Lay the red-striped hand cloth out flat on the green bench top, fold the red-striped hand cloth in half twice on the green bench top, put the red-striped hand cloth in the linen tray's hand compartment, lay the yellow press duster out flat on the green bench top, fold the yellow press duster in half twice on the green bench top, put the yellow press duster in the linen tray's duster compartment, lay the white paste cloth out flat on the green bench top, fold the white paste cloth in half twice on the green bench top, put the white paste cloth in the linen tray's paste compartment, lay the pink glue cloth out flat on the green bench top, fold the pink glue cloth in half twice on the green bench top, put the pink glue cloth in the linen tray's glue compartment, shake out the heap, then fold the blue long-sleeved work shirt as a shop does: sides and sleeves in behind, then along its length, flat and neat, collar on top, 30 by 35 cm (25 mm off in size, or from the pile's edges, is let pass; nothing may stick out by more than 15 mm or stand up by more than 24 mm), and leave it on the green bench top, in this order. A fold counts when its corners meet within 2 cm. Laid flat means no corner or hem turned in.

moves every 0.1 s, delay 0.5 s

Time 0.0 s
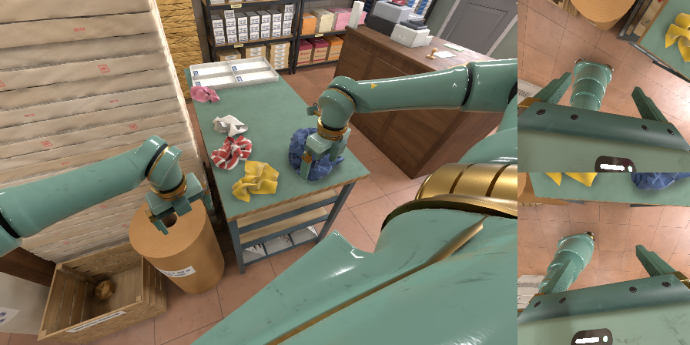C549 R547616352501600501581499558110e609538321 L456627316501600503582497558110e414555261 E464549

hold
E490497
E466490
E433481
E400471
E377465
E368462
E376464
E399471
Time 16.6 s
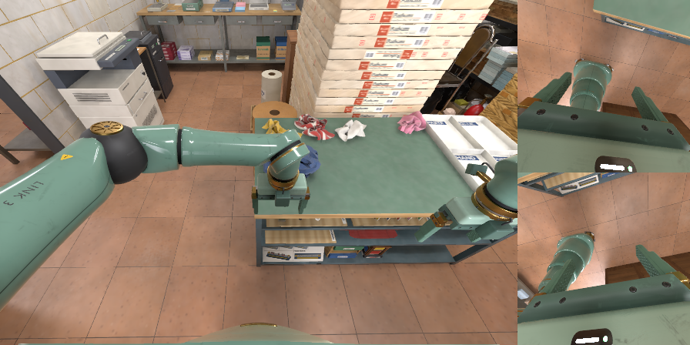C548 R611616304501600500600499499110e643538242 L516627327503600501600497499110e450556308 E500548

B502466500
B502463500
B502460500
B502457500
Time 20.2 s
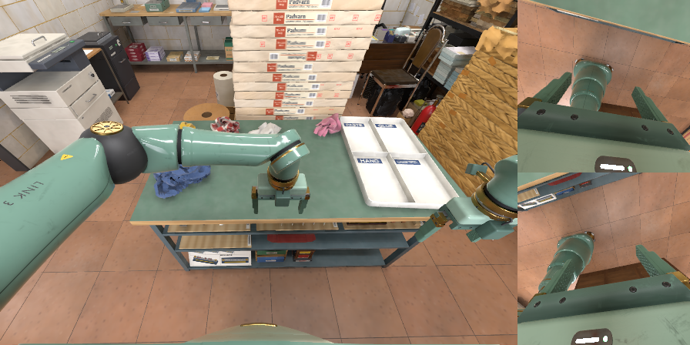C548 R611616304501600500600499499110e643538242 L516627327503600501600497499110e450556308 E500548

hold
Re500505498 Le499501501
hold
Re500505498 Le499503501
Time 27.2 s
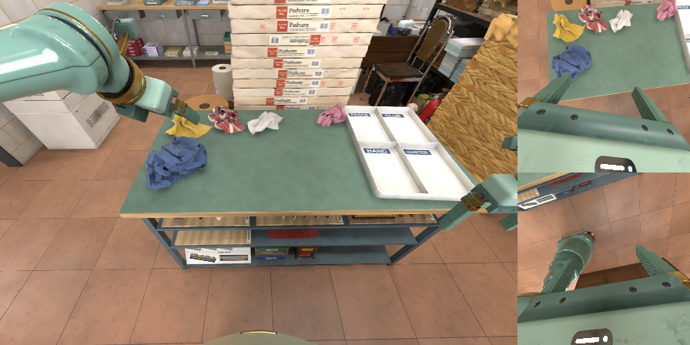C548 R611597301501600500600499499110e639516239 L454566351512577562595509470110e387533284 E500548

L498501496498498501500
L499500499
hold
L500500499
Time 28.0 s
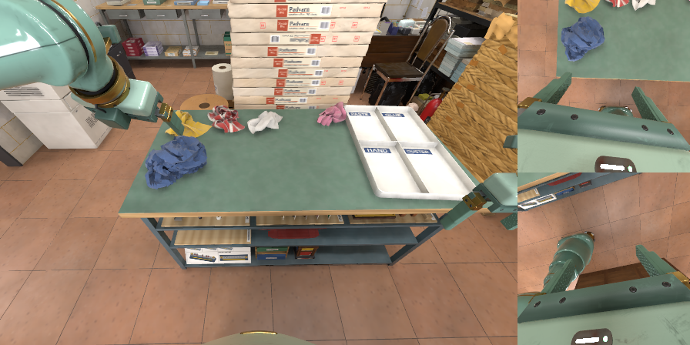C548 R611596300501600500600499499110e639515238 L448567341502586551598507483110e385531282 E500548

R496500500501501502500
R493500500501503504500e501500499
R489499502502504507500
R484499504502506509500e501502498
R480498505503508512500e501503497
R476496506503510514500e501504495
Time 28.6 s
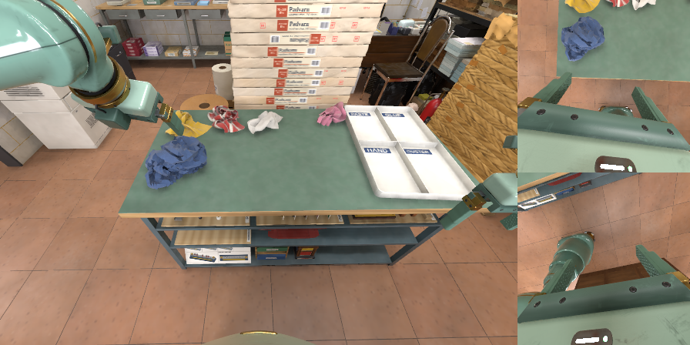C548 R611596301501600500600499499110e639515238 L448567341502586551598507483110e385531282 E500548

R472493508504511517500e502507495
R468491510504513520500e503509495
R466486514504515522500e503509495
R465482516503517525500e503510495
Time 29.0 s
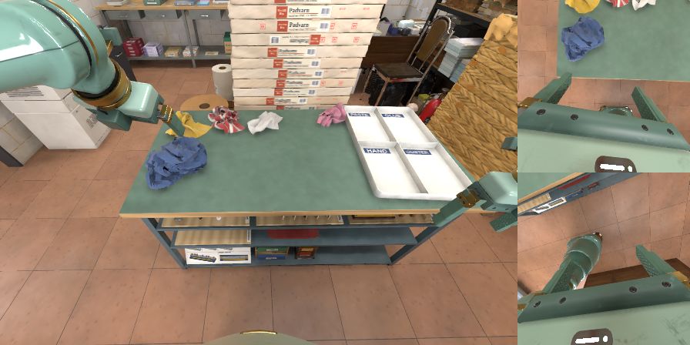C548 R606596302492600503599508493110e639517238 L448567342502586551598507483110e385531282 E500548

R465477519503520527500
R466471523502522529500e503512495
R468467525501523532500
R473462528499525534500
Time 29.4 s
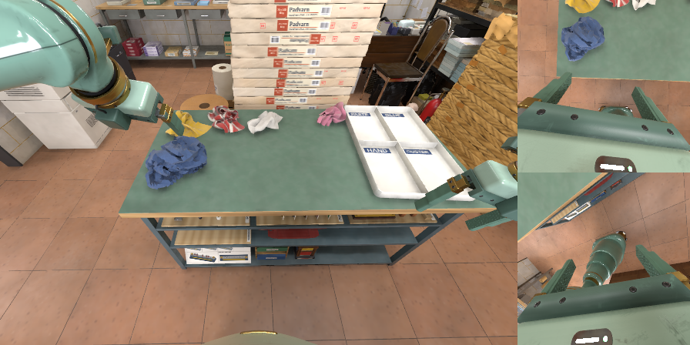C548 R595593305470595511592532478110e640519236 L448567342502586551598507483110e385531282 E500548

R479458531497527535500
R486457533495528537500
R493458534492528538500
R501460535490528539500
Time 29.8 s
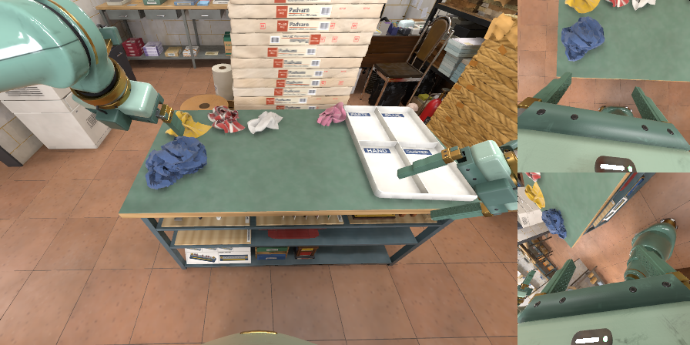C548 R580584313442577527564564457110e642524234 L448567341502586551598507483110e385531282 E500548

R508465535487528540500
R514473533484528541500
R518482531481528540500
R519492528478527539500
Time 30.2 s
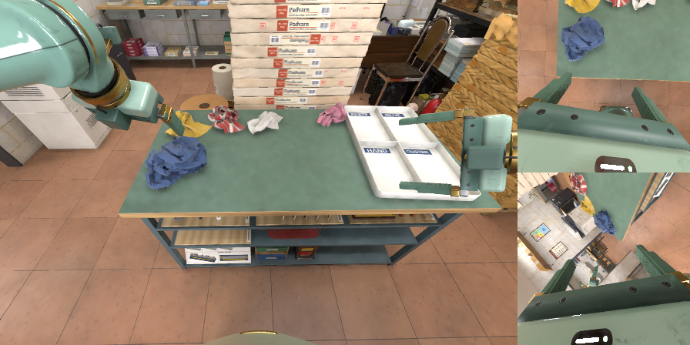C548 R572567325426544551506579440110e643530233 L448567341502586551598507483110e385531282 E500548

R519502525475526538500
R517512520473525537500
R513523514470523535500
R508529507468522534500e498509516
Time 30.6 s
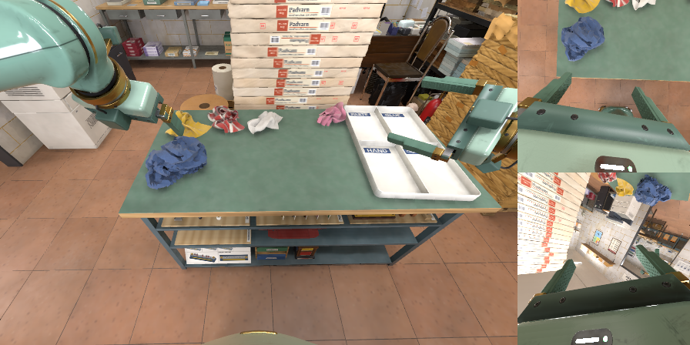C548 R575554339435515574440550437110e643536234 L448567341502586551598507483110e385531282 E500548

R503533500466522532500
R499534495465522531500e497503519
R495534489464523530500
R493528485464525528500e496498521
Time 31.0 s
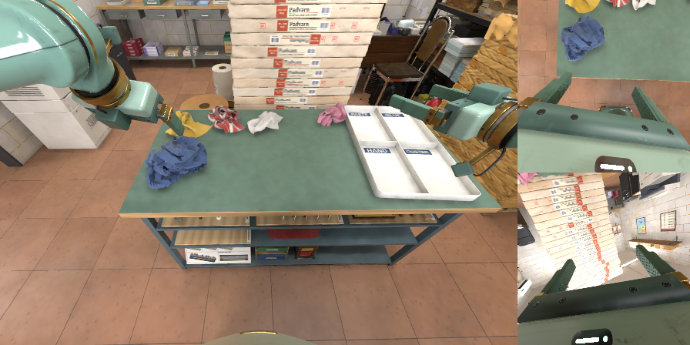C548 R583555349459516590409486460110e643541239 L448567341502586551598507483110e385531282 E500548

R492524481464525526500
R492516479466526522500e495493521
R492511477469526518500
R494505477472525513500e494490519
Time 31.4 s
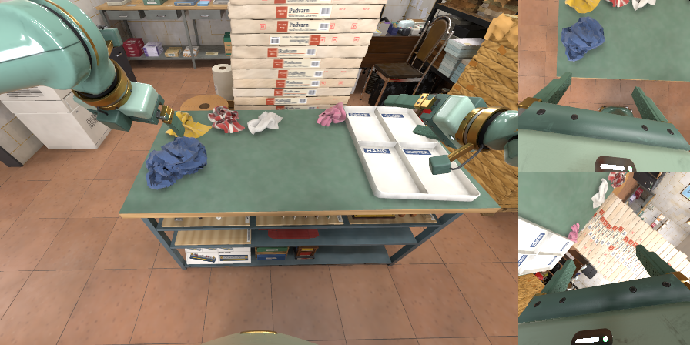C548 R584569350473544586424436509110e642545246 L448568342502586551598507483110e385531282 E500548

R495502476474524510500
R496497477476522507500
R497494478478521505500e494487515
R498492479481519502500
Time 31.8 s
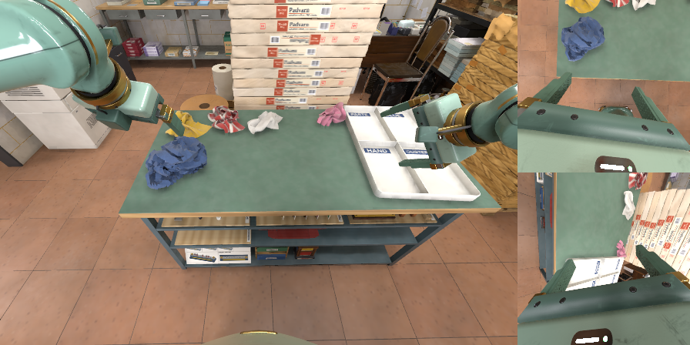C548 R580579341479577561471436571110e639543256 L448567341502586551598507483110e385531282 E500548

R500490480484518500500
R500489482486516499500
R501489484487514498500
R501489486489512497500
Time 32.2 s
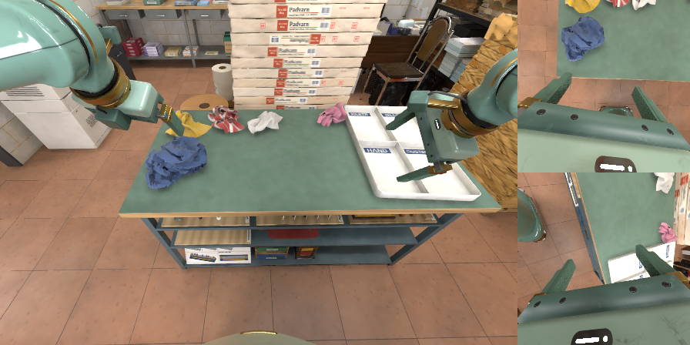C548 R578578331484592535507465594110e637538263 L448567341502586551598507483110e385531282 E500548

R502489488491511497500
R502490490493510497500
R501491491494508497500
R501493493495506497500
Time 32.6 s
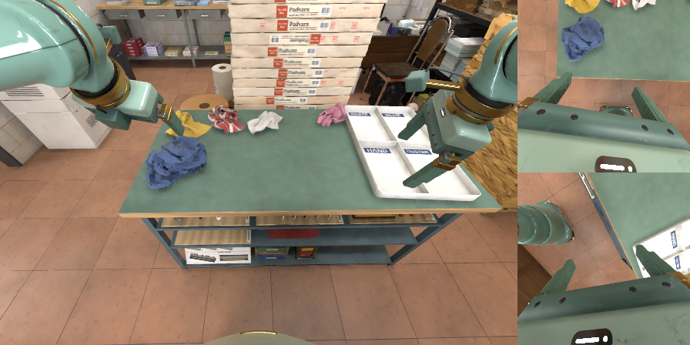C548 R577575324490598519529485594110e635534266 L448567341502586551598507483110e385531282 E500548

R501494495497504498500
R501496497498502499500
R501498498499501499500
hold
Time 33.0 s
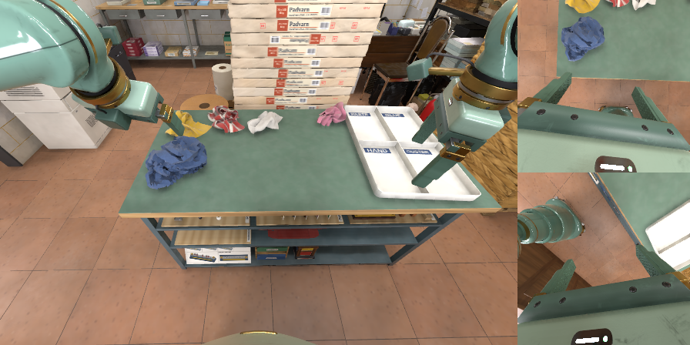C548 R578570319497600505546496589110e633528269 L448567341502586551598507483110e385531282 E500548

hold
hold
R500502500 L500502500
R500507500e500508501 L500507500e499507501
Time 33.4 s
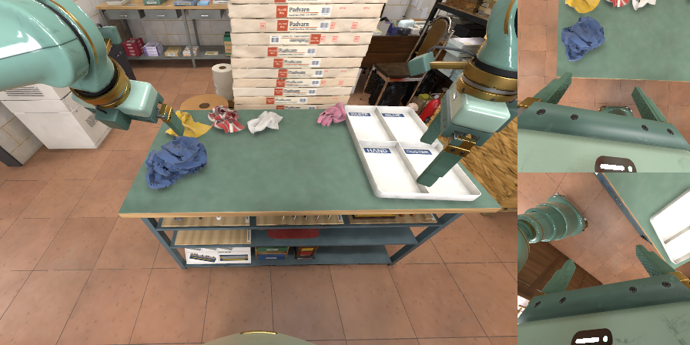C548 R579568317500600501550499587110e632526269 L448567341502586551598507483110e385531282 E500548

R500512500e501515501 L500513500e499514502
R500517500e501521502 L500518500e499519502
R500522500e501523502 L500521500e499521502
R500527500e502526502 L500526500499500500500e499524503
R500525500e502524502 L500526500e498523503
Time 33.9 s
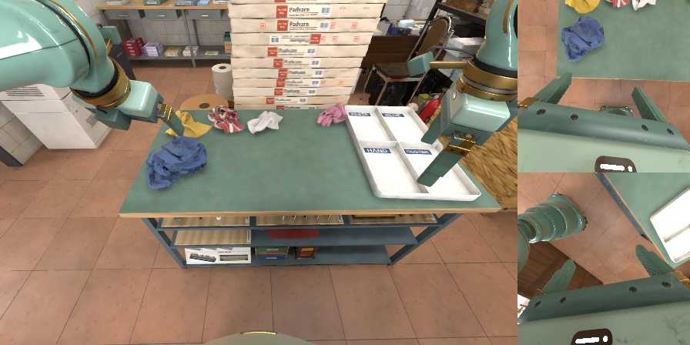C548 R579568317500600501551499586110e632526269 L448567342502586551598507483110e385531282 E500548

R500522500e501522502 L500523500e498521502
R500522499e501523502 L500522500e498522502
R500520499e501521502 L500519499e498520503
R500519500e501520503 L500519499e498520503
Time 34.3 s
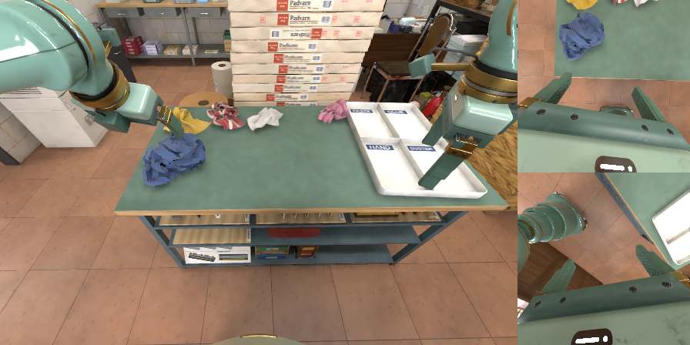C548 R579569315500600501551499586110e633529268 L448568340502586551598507483110e385533281 E500548

R500520500499500500500e501522503 L500521500e498521503
R500521500e501523503 L500521500e498522503
R500520500e502521502 L500520500e498520503
R500519499e502519502 L500518500e498518503
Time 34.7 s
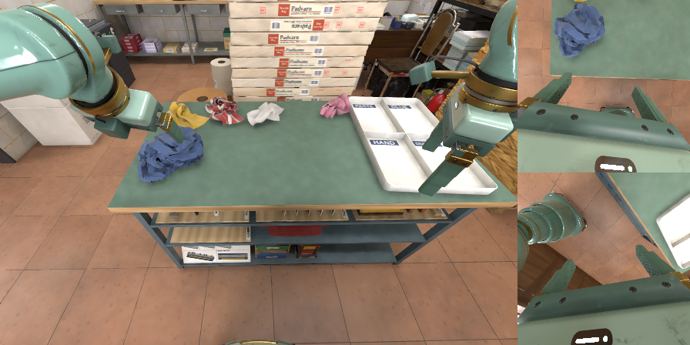C548 R579570313500600501551499586110e633529267 L448570338503586550598507483110e384532280 E500548

R500518499e502520502 L500517500e499518504
R500520500e502522503 L500520499e498521504
R500522500e502524503 L500522500e498522504
R500519499e502522503 L500519500e498520504
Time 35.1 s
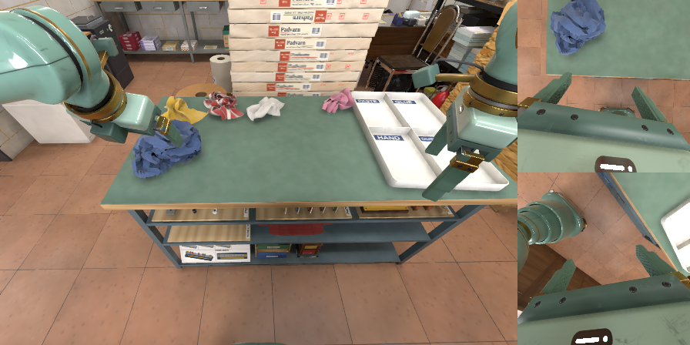C548 R579570311500600500551499586110e634529265 L448569335502586550598507483110e384532279 E500548

R500517499e502520503 L500518499e498518504
R500520499e502523503 L500521498e497520504
R500521499e502525503 L500521499e498522505
R500518500e502523503 L500517500e498520505
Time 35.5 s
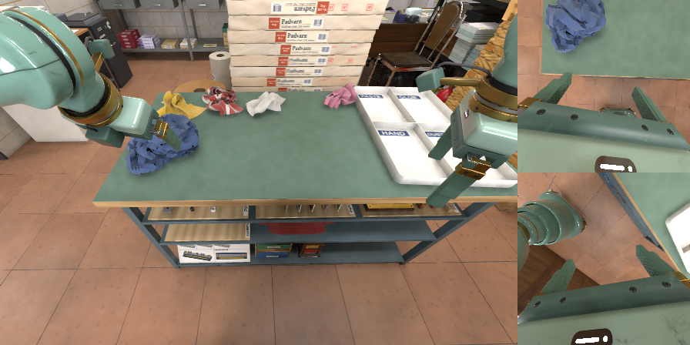C548 R579570308500600500551499586110e634529263 L448569332503586550598507483110e383532277 E500548

R500512499501500500500e501518503 L500511499e498515504
R499506498 L500505498
L500501499501500500500
hold
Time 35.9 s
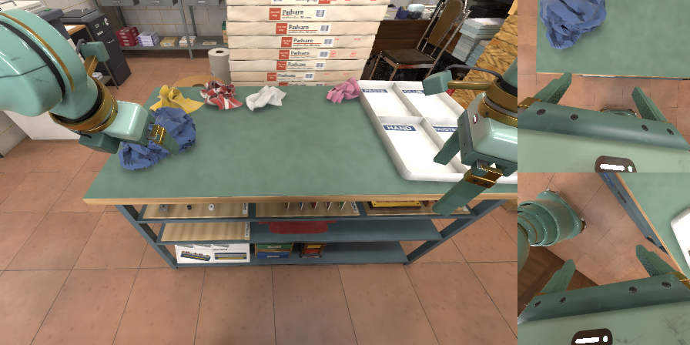C548 R579569304500600500551499586110e635529261 L448569328503586550598507483110e382531275 E500548

hold
hold
hold
hold
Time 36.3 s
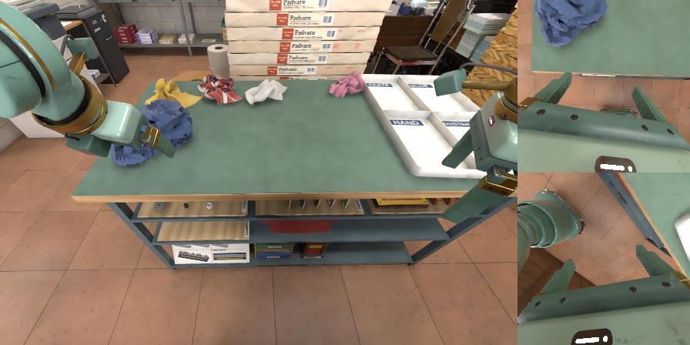C548 R579567300500600501551498586110e636529258 L448566324502586550598507483110e382529273 E500548

B502499500
B504498500
B507497500
B509496501
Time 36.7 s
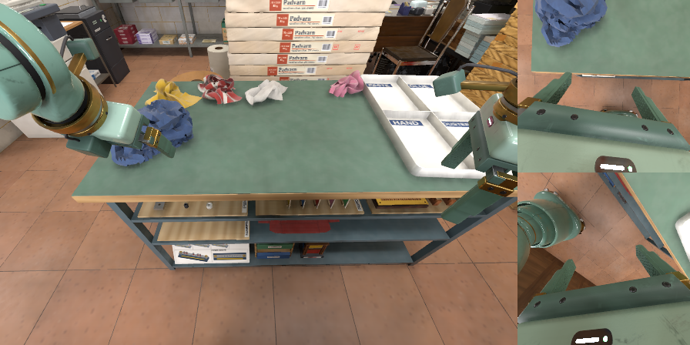C548 R578567300500600501551499586110e636529258 L448567325503586551598507483110e382530273 E500548

B511495501
B513494501
B516494500
B518493500
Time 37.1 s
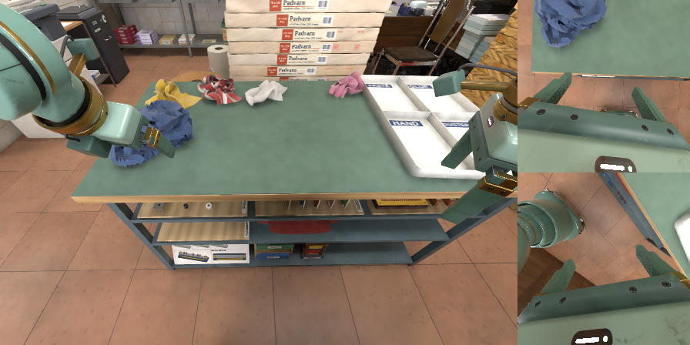C548 R579567300501600501551499586110e636529259 L448567325503586551598507483110e382530273 E500548

B520492501
B521491502
B523490501
B524489501
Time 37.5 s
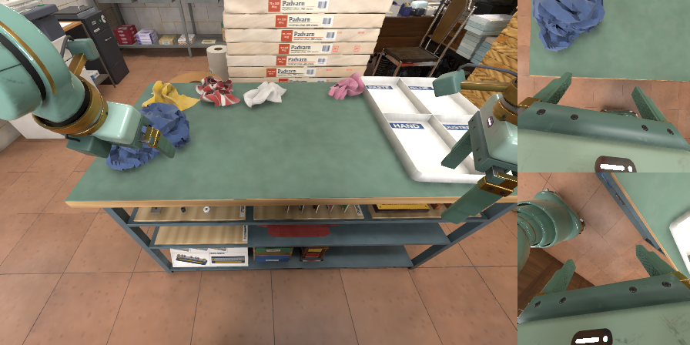C548 R579567300501600501551499586110e636529259 L448567325503586551598507483110e382530273 E500548

B526489501
B527489501
R500499500 B528489501
B528488502
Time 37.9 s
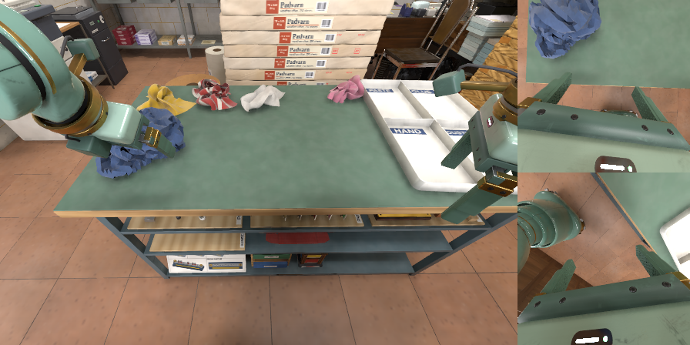C548 R578567300501600501551499586110e637529260 L448567325503586551598507483110e382530275 E500548

B529488502
B529487501
B529487501
B529488501
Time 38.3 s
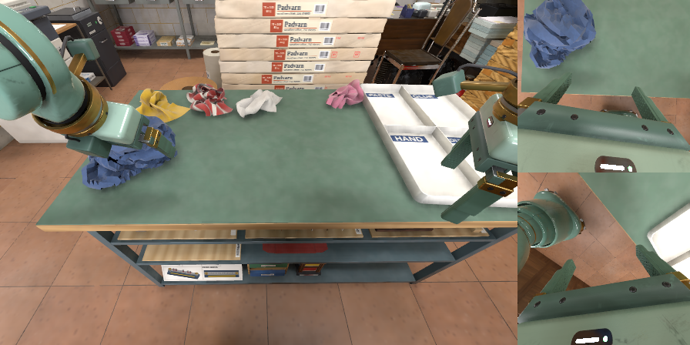C548 R578567300500600501551499586110e636529259 L448567325503586551598507483110e382530273 E500548

B529488501
B528488501
B528488502
L500499499 B527489502
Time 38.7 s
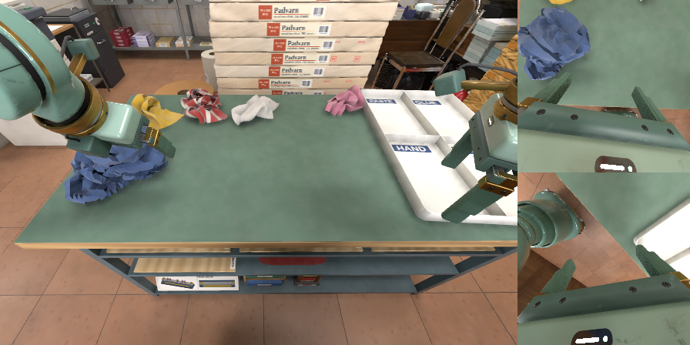C548 R579567300501600501551499586110e637529260 L448567325503586551598507483110e382530275 E500548

B526489501
B525489501
B523490501
B521491501
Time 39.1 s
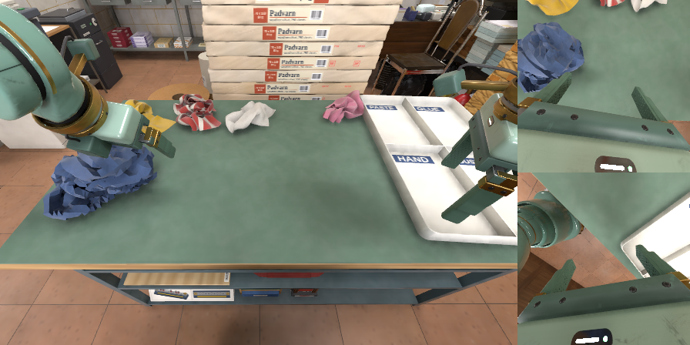C548 R579567300500600501551499586110e636529258 L448567325503586551598507483110e382530273 E500548

B520492501
B518493501
B516493501
B514494500
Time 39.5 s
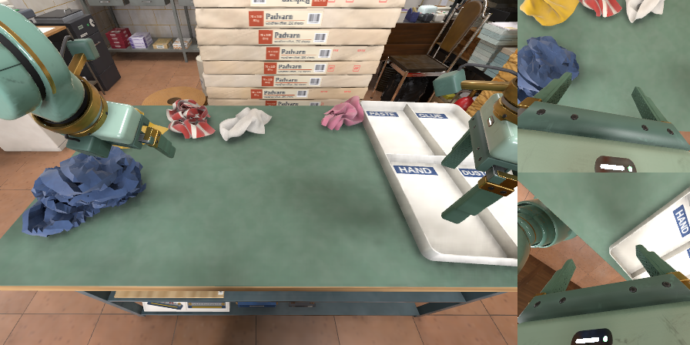C548 R579567300500600501551499586110e636529259 L448567325503586551598507483110e382530274 E500548

B512495500
B509496500
B507497501
B505498501
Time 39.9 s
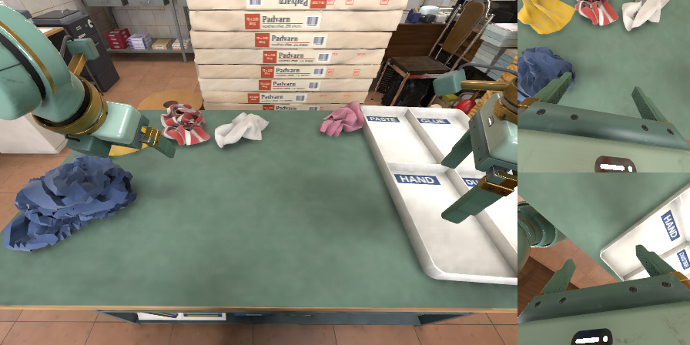C548 R579567300500600501551499586110e636529258 L448567325503586551598507483110e382530273 E500548

hold
hold
hold
L501509515500499499491
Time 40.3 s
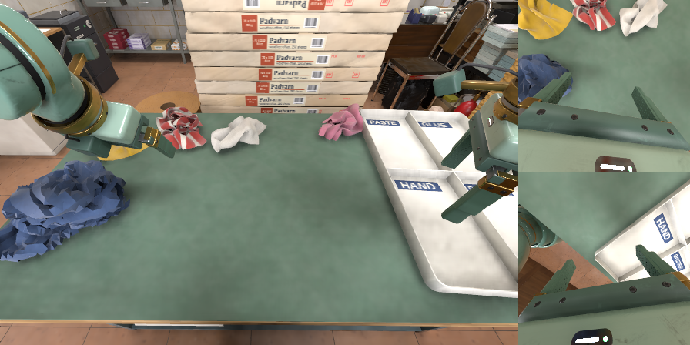C548 R579567300500600501551499586110e636529259 L448567325503586551598507483110e382530273 E500548

L503519532500498499481
L504523539500497498500
L504522539500497498491
L503522538501498498500
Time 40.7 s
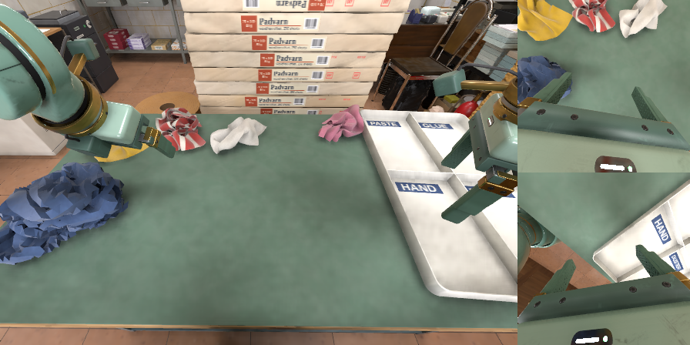C548 R579567300500600501551499586110e636529258 L448567325503586551598507483110e382530273 E500548

L503523537501498498491
L502523537501497498500
L502523538501497498491
L502522538501498498500
